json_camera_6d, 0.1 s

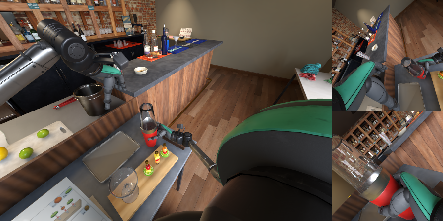R -100 130 695, -96 25 -10, -24 -62 75, 75, tips 15 5 124, 20 97 126, 4 93 126, -12 93 122, -28 92 108. L -182 -53 434, -11 74 67, -17 65 -74, 96, tips 15 12 123, 21 -106 124, 4 -106 125, -13 -107 122, -28 -104 102. Base. Head -36 39. Camera 648, 0 -77 -64
{"right": {"position": [-0.100, 0.130, 0.695], "rotation": [-0.124, -0.745, -0.655, -0.237, -0.619, 0.749], "gripper": 0.075, "thumb": [0.015, 0.005, 0.124], "index": [0.020, 0.097, 0.126], "middle": [0.004, 0.093, 0.126], "ring": [-0.012, 0.093, 0.122], "little": [-0.028, 0.092, 0.108]}, "left": {"position": [-0.182, -0.053, 0.434], "rotation": [0.979, 0.197, -0.058, -0.175, 0.649, -0.741], "gripper": 0.096, "thumb": [0.015, 0.012, 0.123], "index": [0.021, -0.106, 0.124], "middle": [0.004, -0.106, 0.125], "ring": [-0.013, -0.107, 0.122], "little": [-0.028, -0.104, 0.102]}, "base": [0.000, 0.000, 0.000], "head": [-0.627, 0.688]}

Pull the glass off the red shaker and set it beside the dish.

{"right": {"position": [-0.100, 0.130, 0.695], "rotation": [-0.124, -0.746, -0.654, -0.238, -0.618, 0.750], "gripper": 0.060, "thumb": [0.016, 0.042, 0.118], "index": [0.020, 0.085, 0.127], "middle": [0.004, 0.080, 0.125], "ring": [-0.012, 0.087, 0.122], "little": [-0.028, 0.092, 0.108]}, "left": {"position": [-0.145, -0.053, 0.477], "rotation": [0.988, 0.141, -0.055, -0.135, 0.650, -0.748], "gripper": 0.096, "thumb": [0.015, 0.012, 0.123], "index": [0.021, -0.106, 0.124], "middle": [0.004, -0.106, 0.125], "ring": [-0.013, -0.107, 0.122], "little": [-0.028, -0.104, 0.102]}, "base": [0.000, 0.000, 0.000], "head": [-0.624, 0.688]}
